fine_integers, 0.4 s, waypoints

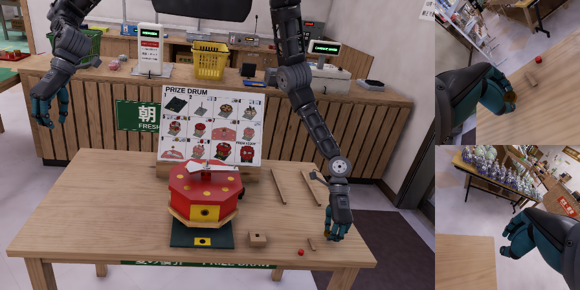R 386 -341 1142, 0 0 -100, 92 -38 0, 22, tips 15 29 124, 24 66 126, 7 65 125, -10 41 66. L 350 520 831, 0 0 -100, -99 -12 0, 23, tips 15 -26 124, 24 -66 125, 6 -63 125, -10 -40 63. Base. Camera 1110 122 1516, -88 -1 -47, -7 99 10
38640,-34146,114190,-26102,-17464,-29,2197,1512,2858,12416,2357,6574,12572,672,6535,12518,-987,4051,6567,34966,52030,83081,23489,-20835,-32,2331,1484,-2623,12405,2417,-6565,12540,597,-6344,12509,-992,-4041,6319,0,0,0

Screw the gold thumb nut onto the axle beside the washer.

38662,-34149,114192,-26106,-17466,-32,2196,1511,2868,12416,2355,6579,12571,671,6541,12515,-986,3975,6525,34965,52013,83419,23500,-20832,-9,831,1633,-4253,11937,2279,-5649,12280,573,-5419,12195,-991,-4044,5922,0,2,-4
